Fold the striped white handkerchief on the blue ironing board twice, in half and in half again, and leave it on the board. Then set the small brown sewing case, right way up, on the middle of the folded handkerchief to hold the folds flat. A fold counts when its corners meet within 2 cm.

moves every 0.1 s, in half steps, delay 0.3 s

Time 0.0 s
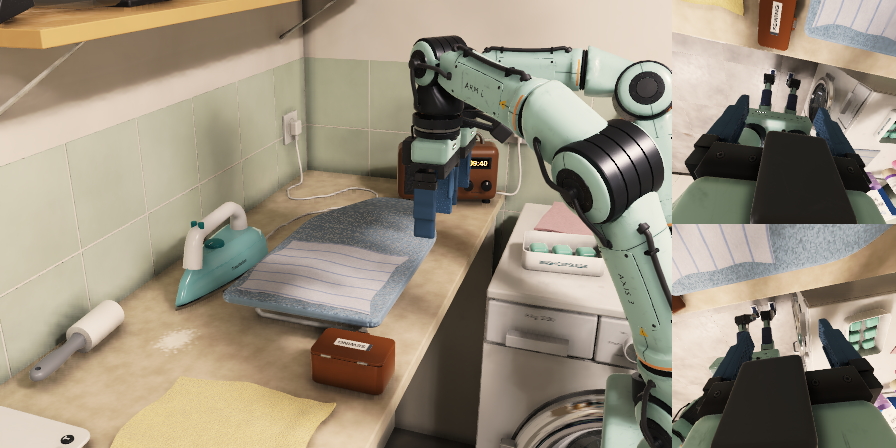C521 R554610569500600500537500593094e623558542 L534596497500600500536500593094e571557435

hold
R500494500 L500494500
R497478500e500480500 L499478501e496480499
R496458502e497458500 L497458500e493458496
R495438503501500501500e497436500 L496438502501500501500e488438495
R493432502e500430500 L493432502e487430494
R496434502e500428500 L495434503e487430494
R499440501e501430501 L499440501e487428491
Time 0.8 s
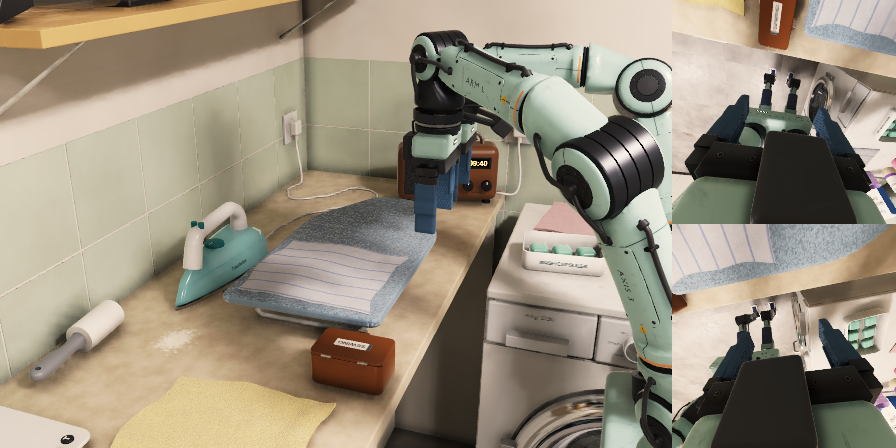C521 R554606569500600500537500593094e623556542 L534593497500600500537500593094e570555435

R503450500e501430501 L501450499e488428487
R504468498499500499500e504436501 L504468498499500499500e488434484
R505486497 L504486498e491458486
hold
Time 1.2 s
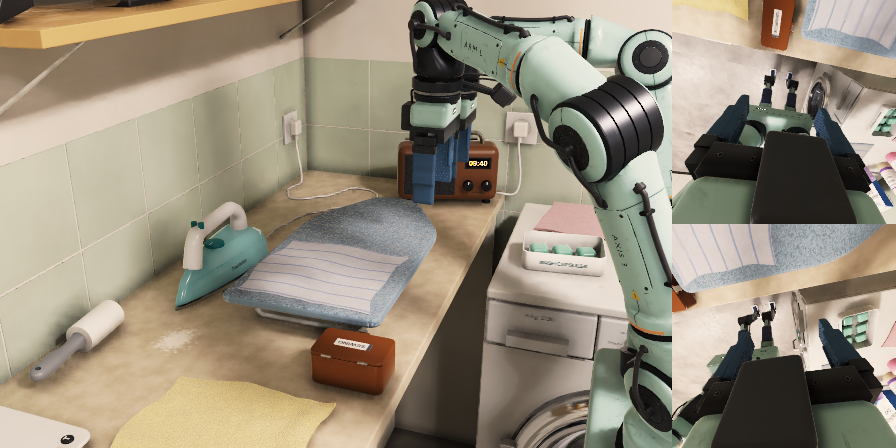C521 R553596569499600501537500593094e623544542 L533582498499600501537500593094e568544434

hold
hold
R503496500
hold
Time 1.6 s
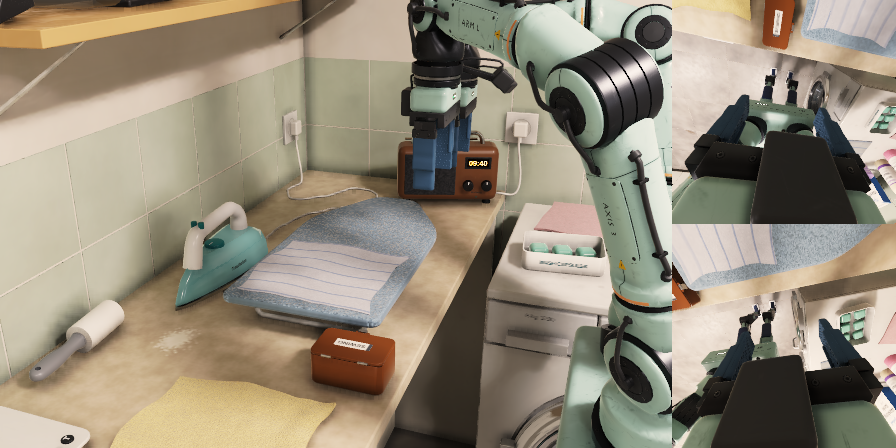C521 R553592569500600500537500593094e624536542 L533578498500600500536500593094e567535432

R493502502500498500472 L495502503500500500472
R493506502500492500500 L493508505500508500500
R490512499500484500500 L491518510500516500500
R476526503500466500500 L479536524500534500500
